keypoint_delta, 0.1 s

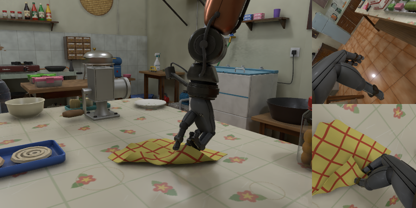R 54 203 499, -59 73 -34, 63 68 36, 1, tips 13 28 105, 14 47 106, 5 37 63, -8 34 55. L -58 -11 -228, 0 100 0, 82 0 57, 81, tips 13 10 103, 18 -89 104, 3 -89 105, -11 -90 102. Camera 232, 0 21 98, 100 -1 0

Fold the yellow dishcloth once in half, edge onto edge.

R502499501502504501496498498t500505500i501492498m500500500r500500500
